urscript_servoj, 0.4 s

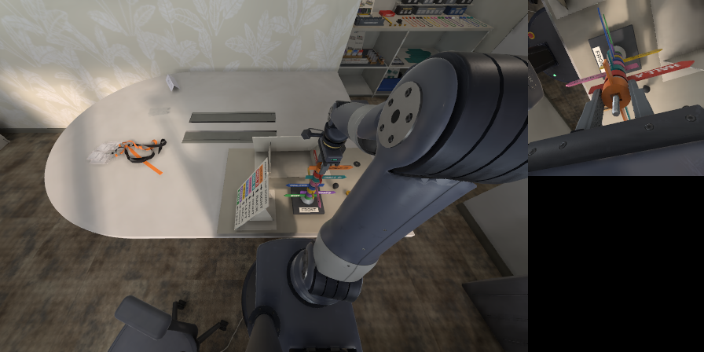R joints 10 17 104 0 60 80, 404 -60 296, 0 0 -100, 100 0 0, 36. Torso joints 545. Base. Head 0 56. Camera 11 153 818, 56 0 -83, 0 -100 0
servoj([0.1751, 0.2918, 1.8146, 0.0012, 1.0393, 1.3964])
rq_move(171)
set_torso([0.545])
set_base([0.000, 0.000, 0.0000])
set_head([-0.0015, 0.9790])

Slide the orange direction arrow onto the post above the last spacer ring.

servoj([0.1741, 0.2939, 1.8124, -0.0011, 1.0401, 1.3986])
rq_move(138)
